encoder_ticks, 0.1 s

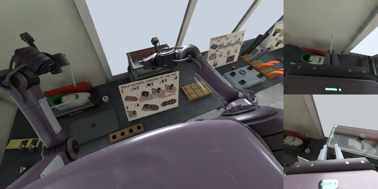R joints 18 52 -13 123 -55 -37 -96, 565 -201 1223, 77 29 -57, 34 -94 -1, 24. L joints 30 6 2 110 -54 -89 -122, 632 215 1280, 76 9 -64, 12 -99 0, 3. Torso joints 930. Base. Camera 120 -28 1627, 49 -18 -85, -35 -94 0
2257,2639,1905,3442,1422,1628,957,24,2386,2111,2074,3297,1434,1033,663,3,930,0,0,2048

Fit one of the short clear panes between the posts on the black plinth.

2258,2639,1904,3442,1422,1628,957,24,2377,2130,2132,3259,1407,1092,632,0,931,0,0,2048
